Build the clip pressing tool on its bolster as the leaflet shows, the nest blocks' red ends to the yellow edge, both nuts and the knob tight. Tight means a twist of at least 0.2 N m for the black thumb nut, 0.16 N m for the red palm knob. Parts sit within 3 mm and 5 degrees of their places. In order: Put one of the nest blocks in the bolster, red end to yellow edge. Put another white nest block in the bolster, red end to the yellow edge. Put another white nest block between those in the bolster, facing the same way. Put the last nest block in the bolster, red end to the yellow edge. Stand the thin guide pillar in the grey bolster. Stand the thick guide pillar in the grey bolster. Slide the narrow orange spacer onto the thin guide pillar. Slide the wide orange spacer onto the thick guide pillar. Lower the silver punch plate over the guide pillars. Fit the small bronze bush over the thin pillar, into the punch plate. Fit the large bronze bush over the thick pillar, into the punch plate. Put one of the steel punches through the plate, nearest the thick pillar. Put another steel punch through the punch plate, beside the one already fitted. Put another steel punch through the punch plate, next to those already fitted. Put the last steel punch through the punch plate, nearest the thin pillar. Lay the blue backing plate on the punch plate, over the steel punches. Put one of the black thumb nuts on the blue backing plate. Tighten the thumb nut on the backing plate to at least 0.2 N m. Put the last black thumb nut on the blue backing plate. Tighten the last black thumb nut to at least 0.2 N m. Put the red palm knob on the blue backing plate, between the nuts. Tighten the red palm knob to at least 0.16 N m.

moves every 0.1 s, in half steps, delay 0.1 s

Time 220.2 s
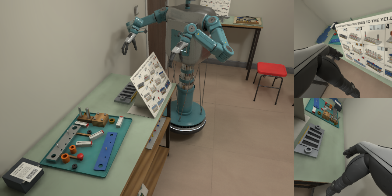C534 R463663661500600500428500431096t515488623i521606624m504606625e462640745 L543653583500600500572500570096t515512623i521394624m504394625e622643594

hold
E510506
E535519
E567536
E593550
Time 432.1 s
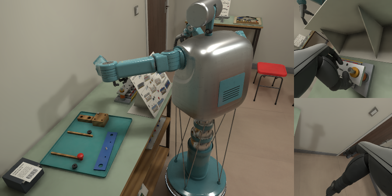C534 R559659660499600500449499586096t515488623i521606624m504606625e620663625 L447687568501600503426503433014t517473606i517433608m507456574e452620491

L435530399500416500500
L436534403502418499500
L435538406502418499500
L435540406501416502500
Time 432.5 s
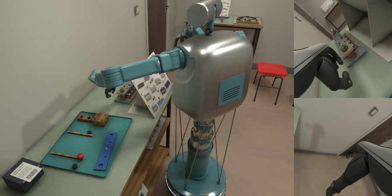C534 R559659660499600500450500586096t515488623i521606624m504606625e620663625 L435693549500600503471503404014t517473606i517433608m507456574e458616474

L439538408501418502500e535480446
L443534410503420500500e530482459
L450528423503430500500
L460524440502448499500
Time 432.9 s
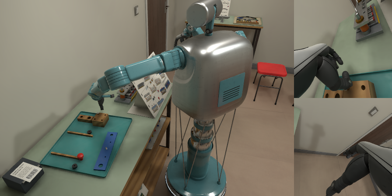C534 R559659660499600500450499586096t515488623i521606624m504606625e620663626 L422701530498600504531505405014t517473606i517433608m507456574e465611463

L474516467501468502500
L488508487
L498502497
L499500498500500500500
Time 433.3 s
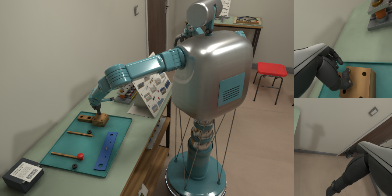C534 R559659660499600500450499586096t515488623i521606624m504606625e620663626 L418704524497600505549505413014t517473606i517433608m507456574e466609461

hold
L500500500
L501506502t500498501i500501500
L502518499t500499500i500503499m500500499
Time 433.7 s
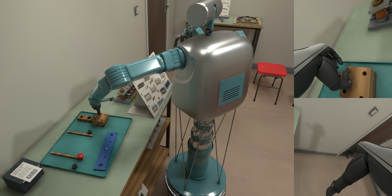C534 R559659660499600500450499586096t515488623i521606624m504606625e620663626 L418704524497600505550505413013t517473606i517433608m507456574e466610461

L502526499i500502500m499500500
L498524501i500501500
L500516503t500497499i500503499m500500499
Lt500500501i500501500m500500501
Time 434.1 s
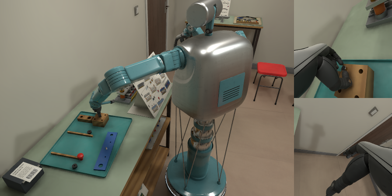C534 R559659660499600500450499586096t515488623i521606624m504606625e620663626 L418708524497600505549505413011t517472606i517435608m506456574e466612462

Lt500498499i500503499m500500499
Lt501496499i501505499m500500497
Lt500499500i500499500m500500501
Lt500497501i500503501m500500502
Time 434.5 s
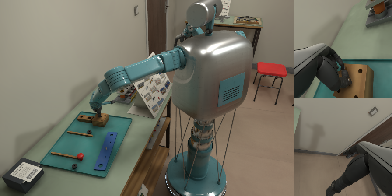C534 R559659660499600500450499586096t515488623i521606624m504606625e620663626 L418709524497600505550505413006t518469605i518439607m506456572e465613462

L500500500t500497501i500504501
hold
Lt500501500i500501499
Lt500499499i500502498m500500499
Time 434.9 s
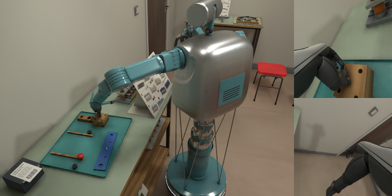C534 R559659660499600500450499586096t515488623i521606624m504606625e620663626 L418709524497600505549505413004t518467606i518440608m506457574e465613462

Lt501496498i501504497m500500497
Lt501494497i501506497
Li501505498m500500497
Lt500494498i501506498m500500497
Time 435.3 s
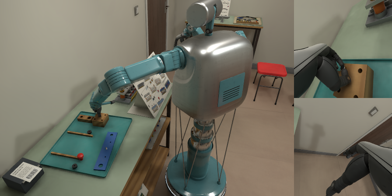C534 R559659660499600500450499586096t515488623i521606624m504606625e620663626 L418709523497600505549505413003t518466605i518441607m506456571e465613462

Lm500500497
Lm500500497
Lm500500497
L500498500
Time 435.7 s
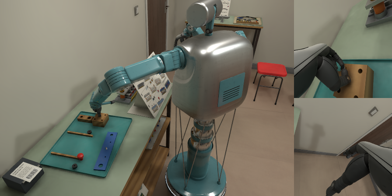C534 R559659660499600500450499586096t515488623i521606624m504606625e620663626 L418709524497600505549505413003t518466606i518441608m506456567e465613462

L500496500m500500497
L502494499
L502486499
L499472498m500499498
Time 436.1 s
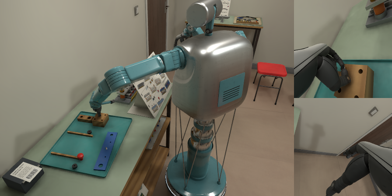C534 R559659660499600500450500586096t515488623i521606624m504606625e620663626 L418708523497600505549505413003t518466606i518441608m506456564e466612462

L500462500
L501456502
L500456500
L498460501
